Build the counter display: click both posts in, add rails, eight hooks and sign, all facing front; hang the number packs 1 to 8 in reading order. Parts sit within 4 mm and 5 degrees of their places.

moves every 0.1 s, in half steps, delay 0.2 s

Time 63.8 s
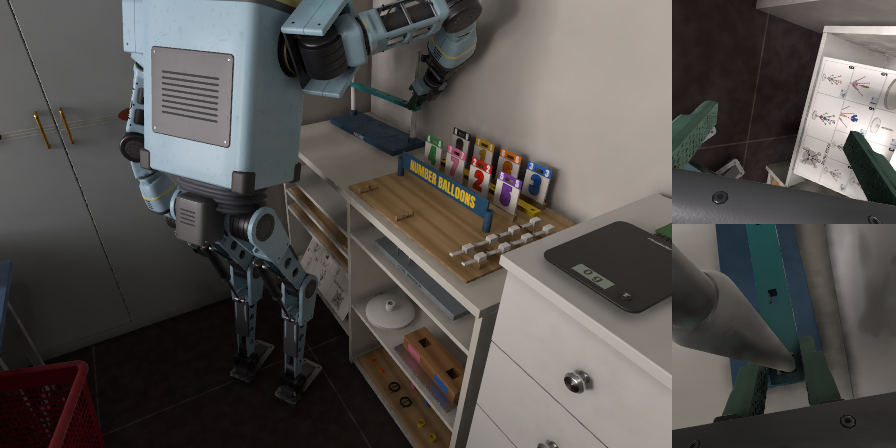C534 R564633624467578553584500554028e571544534 L385757597546580538573441536110e346637569

hold
R500502500500498500515
R500502500500498500506
R500500500
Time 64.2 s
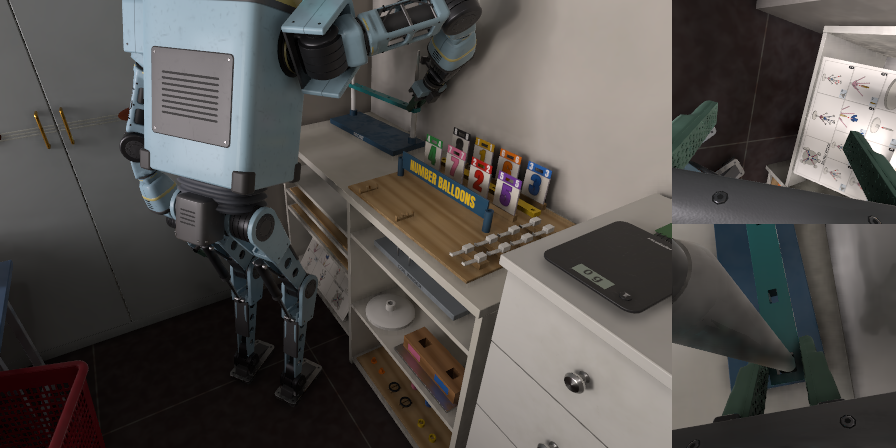C534 R564633624467578553584500554028e571544534 L385757597546580538573441536110e346637569

R500498500
hold
hold
R502494496
R507484490
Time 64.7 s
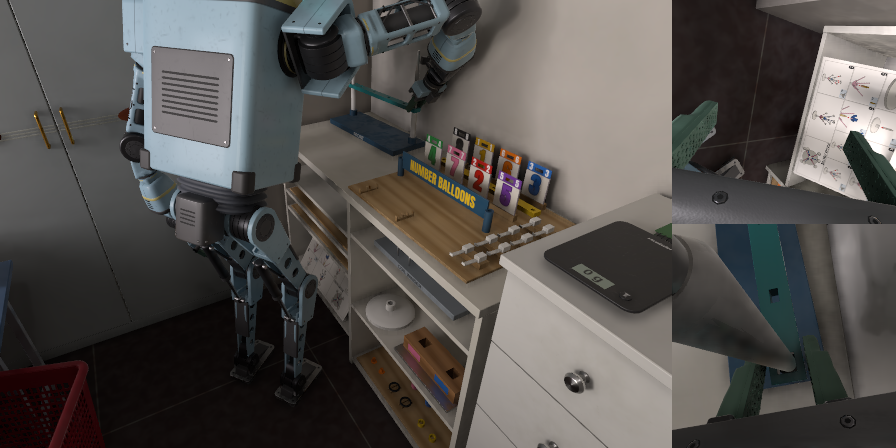C534 R564633624466578553584500554034e571544534 L385757597546580538573441536110e346637569

R512472481
R516460474
R518456469
R516458468
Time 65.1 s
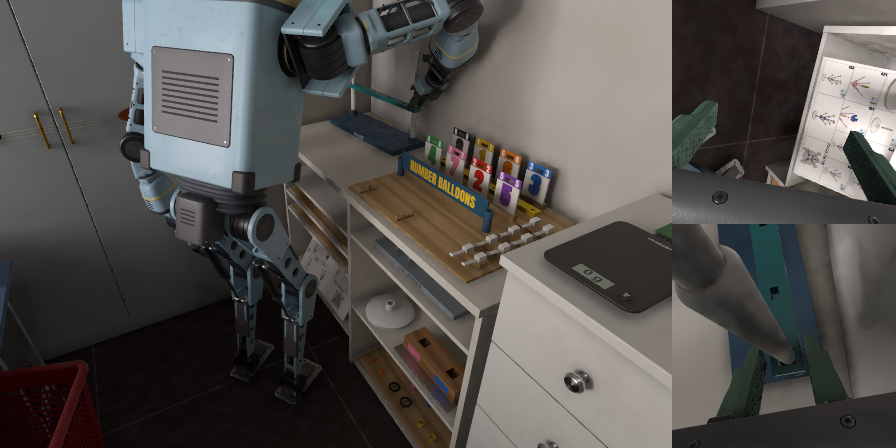C534 R565630622466578553584500554034e571542532 L385757597546580538573441536110e346637569

R520470465
R522482455497500501500
R529494438496502500500e506498446
R534500426496502498500e506502435
